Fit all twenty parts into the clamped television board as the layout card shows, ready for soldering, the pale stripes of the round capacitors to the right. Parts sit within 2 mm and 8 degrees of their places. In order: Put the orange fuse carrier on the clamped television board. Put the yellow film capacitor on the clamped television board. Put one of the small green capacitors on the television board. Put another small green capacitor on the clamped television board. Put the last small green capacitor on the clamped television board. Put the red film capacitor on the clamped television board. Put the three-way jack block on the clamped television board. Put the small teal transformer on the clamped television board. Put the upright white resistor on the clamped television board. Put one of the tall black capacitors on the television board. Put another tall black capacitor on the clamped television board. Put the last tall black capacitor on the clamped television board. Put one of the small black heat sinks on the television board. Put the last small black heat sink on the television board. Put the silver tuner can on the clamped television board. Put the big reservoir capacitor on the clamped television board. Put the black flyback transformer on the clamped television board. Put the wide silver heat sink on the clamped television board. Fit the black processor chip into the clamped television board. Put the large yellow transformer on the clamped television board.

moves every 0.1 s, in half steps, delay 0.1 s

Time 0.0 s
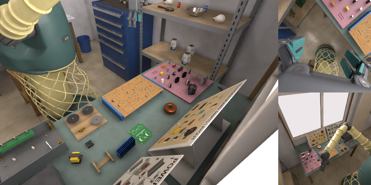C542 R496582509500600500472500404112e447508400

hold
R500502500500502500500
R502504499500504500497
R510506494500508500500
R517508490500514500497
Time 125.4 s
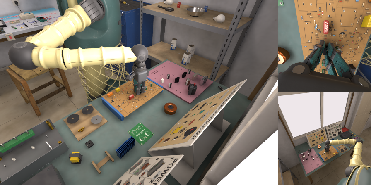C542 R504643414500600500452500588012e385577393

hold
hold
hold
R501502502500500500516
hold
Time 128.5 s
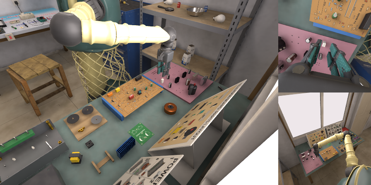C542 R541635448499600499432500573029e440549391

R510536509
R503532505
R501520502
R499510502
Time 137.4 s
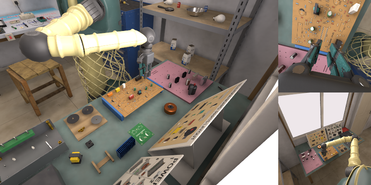C542 R515633442498600499431500573027e405565389

R590500542e611446504
R591502538
R586500534
R580496533
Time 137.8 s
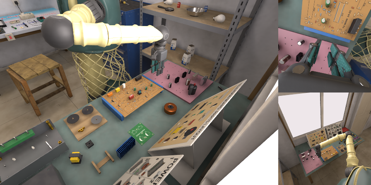C542 R534634450499600499431500573031e431552390

R567502529
R554506521501500496505e559490512
R538514513
R525520509
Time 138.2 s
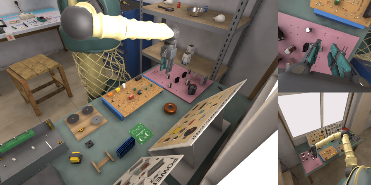C542 R547634456499600499431500573037e449545393

R514530508
R507536504
R504532501
R502522501500500500500
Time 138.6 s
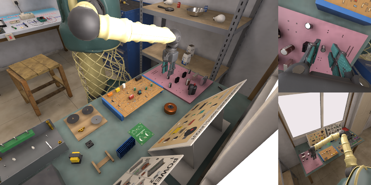C542 R550641457500600500431500573036e454546394

R499510502500500500503
R499502502500500500503
R500500500500500500495
R500500500
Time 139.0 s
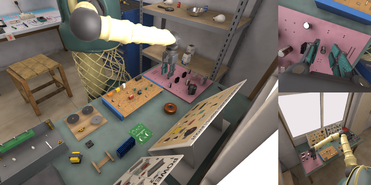C542 R550643457499600500431500573035e455546395

hold
hold
hold
R499504502
R502510501500500500496
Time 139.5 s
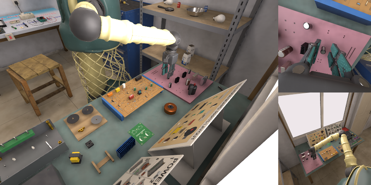C542 R550644457500600500431500573034e455546395

R502520501
R500524500
R498520501
R499512502
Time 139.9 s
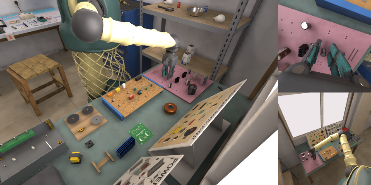C542 R550648457499600500431500573030e456547395

hold
R500502500501500498503
R500500500501500498482
hold
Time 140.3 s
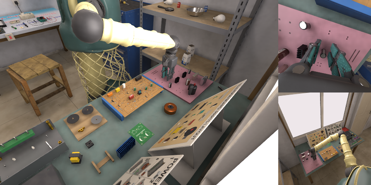C542 R550649457500600500431500573032e457548395

hold
hold
R499498502
R499498502500500500493
R499498502500500500504
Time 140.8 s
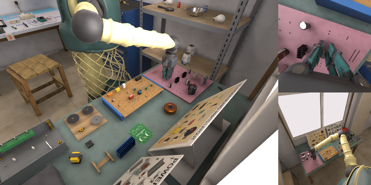C542 R550649457500600500431500573017e456548395

hold
R500500500
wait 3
R499490502
R499480502
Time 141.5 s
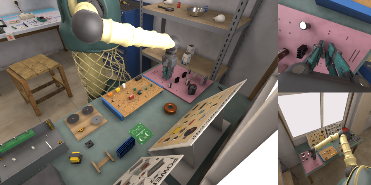C542 R550649457500600500431500573017e456548395

R502468501
R502456501
R498444499499500502500
R490440497e478490496
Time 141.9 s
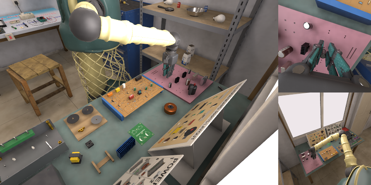C542 R551643457500600500431500573017e455546395

R478452490
R468466481
R453482468
R439494458
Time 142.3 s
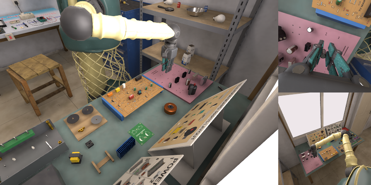C542 R546632454500600500431500573017e447545393

R426500452
R419500448
R415500447
R416500445
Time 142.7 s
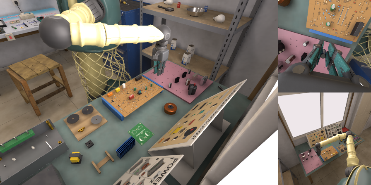C542 R531632444500600500431500573017e426553389

R416500445
R416500445
R416500445
R413498447
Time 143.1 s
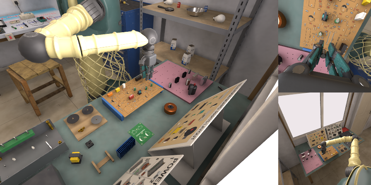C542 R513632432500600500431500573017e400568389

R415498447
R419498448
R431500456e424550533
R444504464
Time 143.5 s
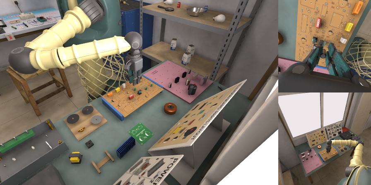C542 R495631420501600501431500573017e377586396

R460508472
R474514480
R483524487
R490532493
